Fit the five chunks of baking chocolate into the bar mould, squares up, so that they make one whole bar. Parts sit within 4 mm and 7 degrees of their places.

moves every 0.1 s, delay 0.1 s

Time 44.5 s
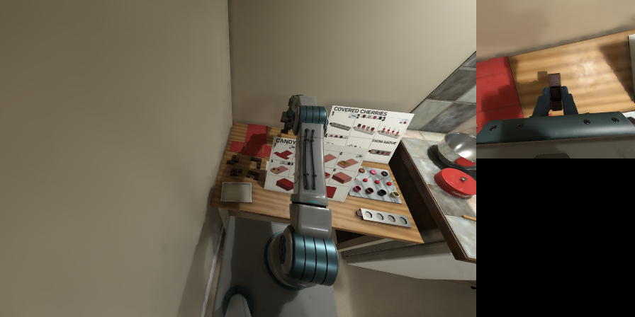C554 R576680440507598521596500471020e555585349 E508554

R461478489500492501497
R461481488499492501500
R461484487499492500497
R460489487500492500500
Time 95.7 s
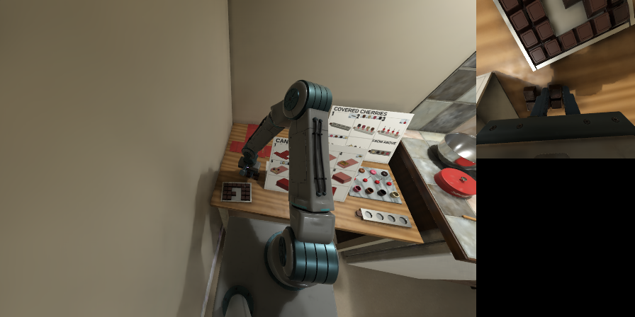C554 R514702365500600500408500538024e544564341 E508554

hold
R500500500500500500496
hold
hold
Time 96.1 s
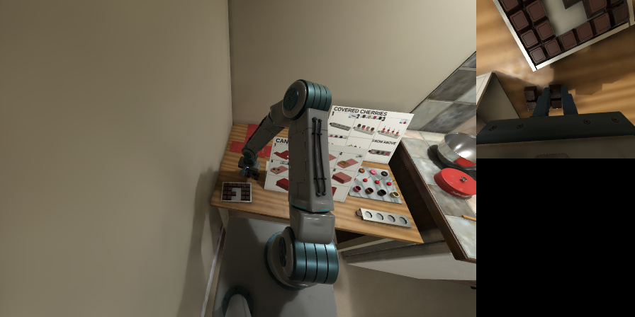C554 R514701365500600501408500538019e543563341 E508554

hold
R501499500500500500496
R501497500
R500494500
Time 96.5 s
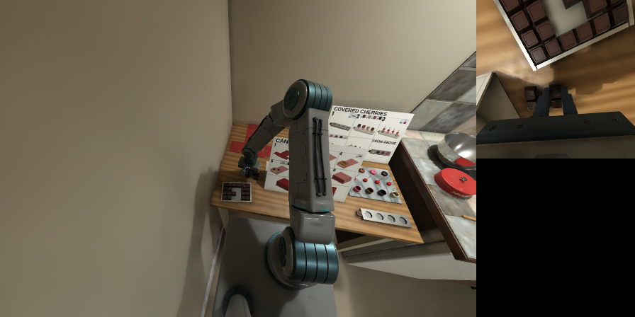C554 R514701365500600500408500538019e544563340 E508554

R499492500500500500506
R500492500
R500494501
hold
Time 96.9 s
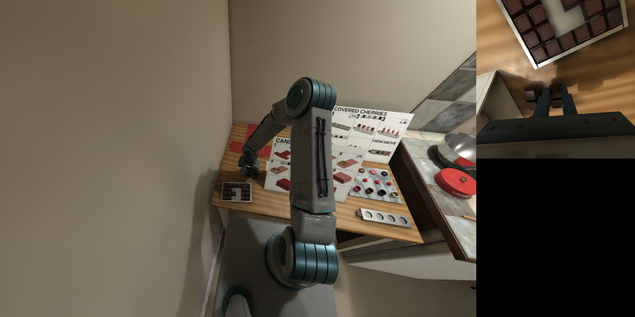C554 R514698365500600500408500538019e545561339 E508554

R500499500
hold
hold
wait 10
R500496500500501500500
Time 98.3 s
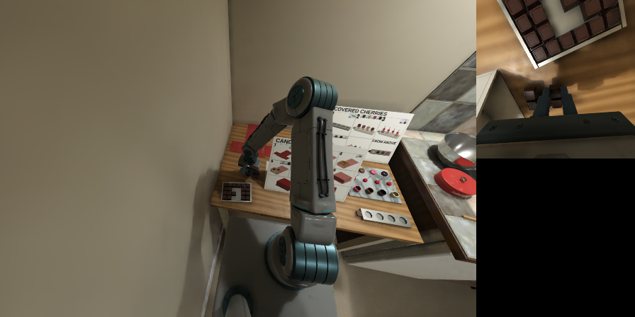C554 R514698365500600500408500538019e545561339 E508554

R500493500500502500500
R499491501500503500500
R498491500500504500500
R497492499500507500500
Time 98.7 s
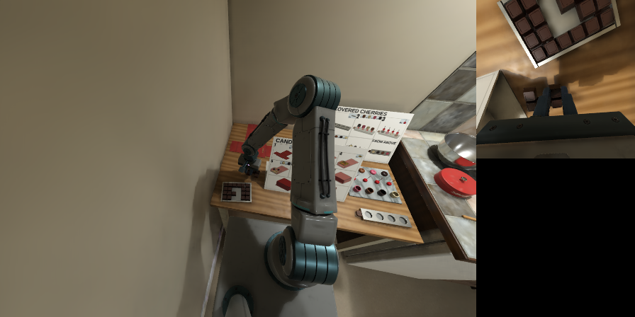C554 R513694365500600500409500542019e546558337 E508554

R495494497500511500500
R492496494500513500500
R489497491500514500500
R487497489500514500500
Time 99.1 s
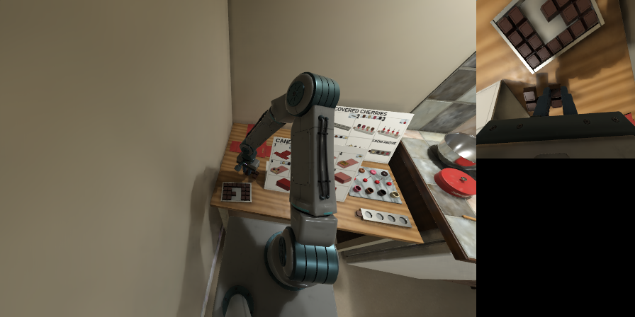C554 R511693363500600500417500555019e543557336 E508554

R486497487500514500500
R487498486500514500500
R487499486500514500500
R489500487499514500500
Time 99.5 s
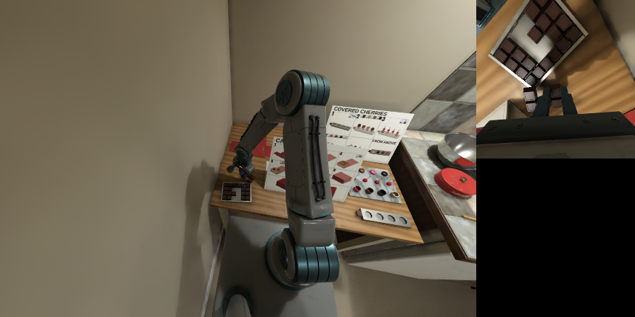C554 R505692357500600501432499573019e533553333 E508554

R490500488499514500500
R491500489500514500500
R491499488501514500500
R491499488501514500500
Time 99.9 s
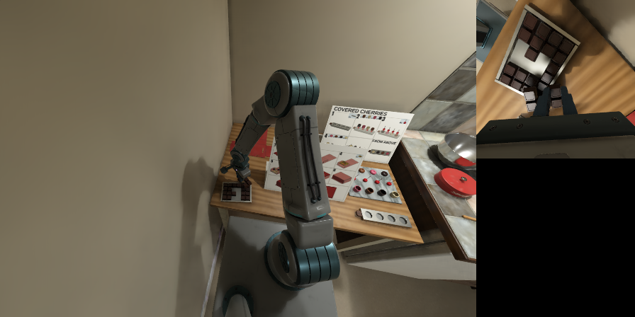C554 R501692353500600500446500584019e528552332 E508554

R492500488500514500500
R492500488500514500500
R492500488500514500500
R492500488501514500500
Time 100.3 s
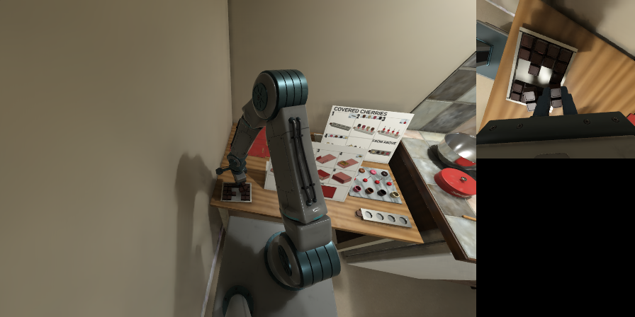C554 R497692348500600501464499593019e521550328 E508554

R493500489500514500500
R494500490500514500500
R495500491500514500500
R496500493501514500500
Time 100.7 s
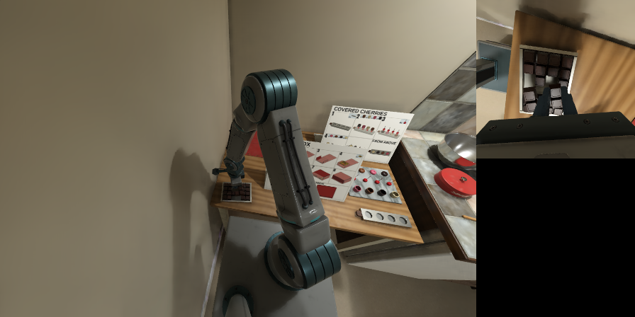C554 R494692343500600502487498599019e513549324 E508554

R497500495501513500500
R499502496500511500500
R500503498500508500500
R500504500500504500500
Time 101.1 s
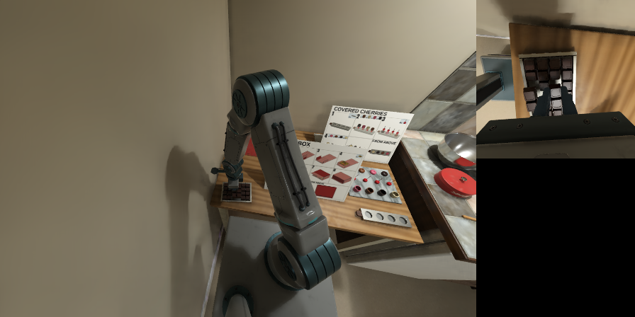C554 R493693341500600502503498600019e509549323 E508554

R499505500
R500504500500500500496
hold
R500500500500500500497
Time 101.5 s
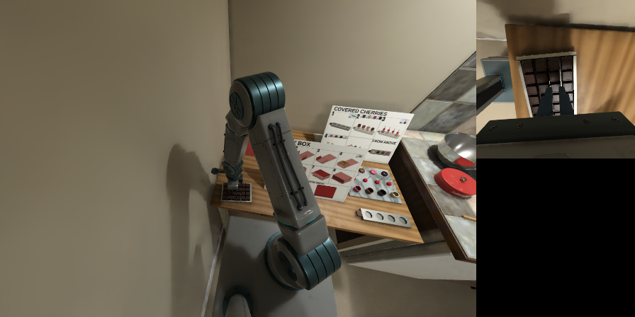C554 R493694341500600502504498600011e508550323 E508554

hold
R500500500500500500497
hold
hold
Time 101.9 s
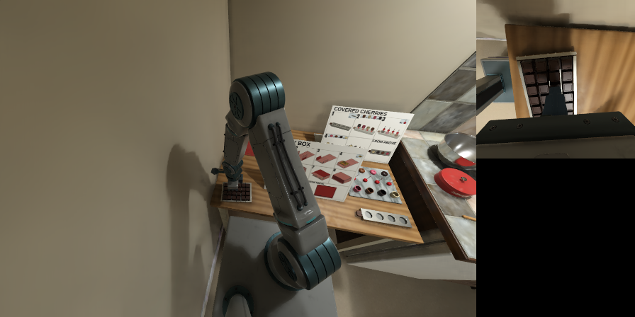C554 R493694341500600502504498600000e508550323 E508554

R500494499500500500514
R500487499499500500540
R500479499498500500540
R501474500498501500540
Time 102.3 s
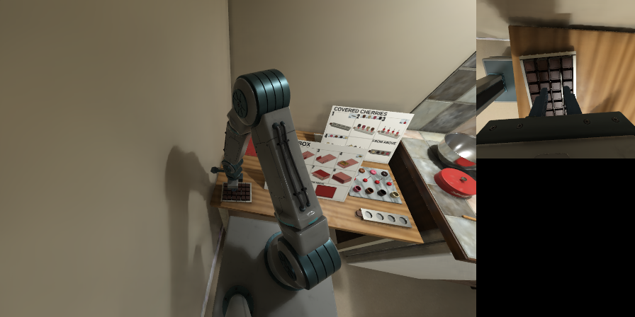C554 R493691341501600501504498600040e510548322 E508554

R502469499
R504467496500500500528
R506467495
R508468494499500500514
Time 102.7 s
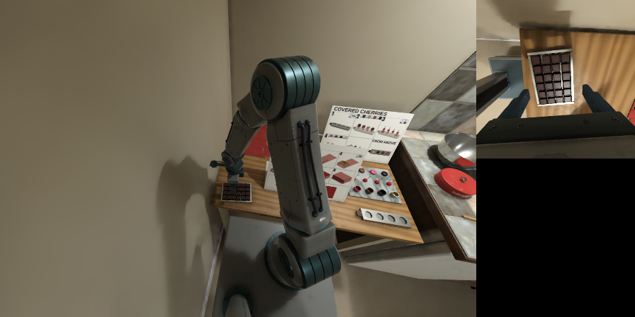C554 R495676340501600501505499600096e521537314 E508554

R507472495
R505479496
R502489498500500500500
hold
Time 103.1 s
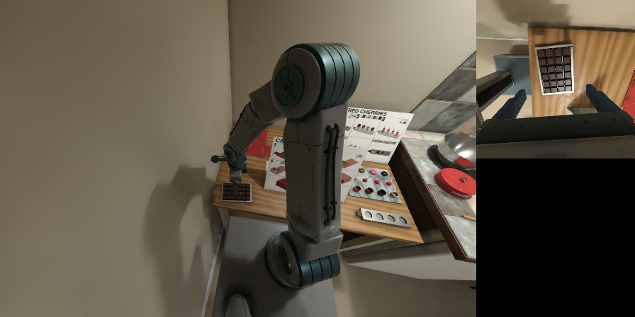C554 R497667338501600500505500600110e526532308 E508554

hold
hold
hold
hold
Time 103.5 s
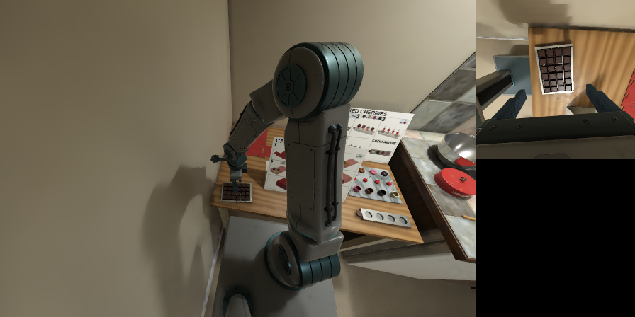C554 R497667338501600500505500600110e527531307 E508554

hold
hold
hold
hold
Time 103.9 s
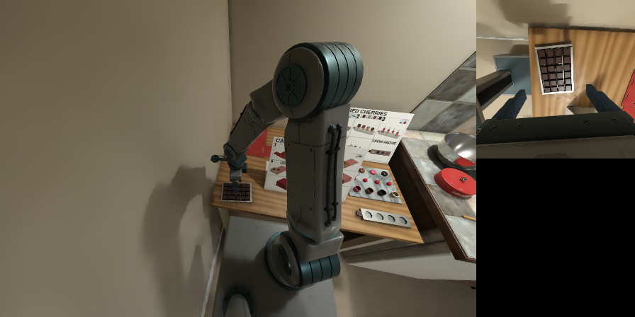C554 R497667338501600500505500600110e527531307 E508554

hold
hold
hold
hold
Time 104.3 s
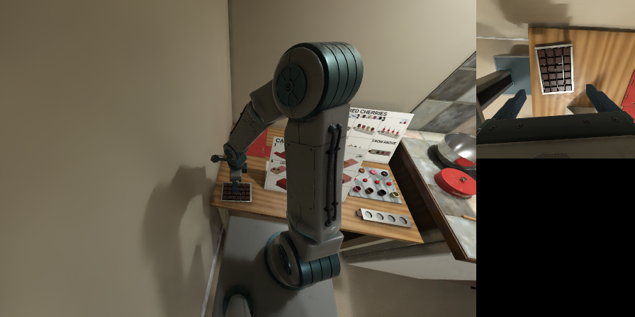C554 R497667338501600500505500600110e527531307 E508554

done
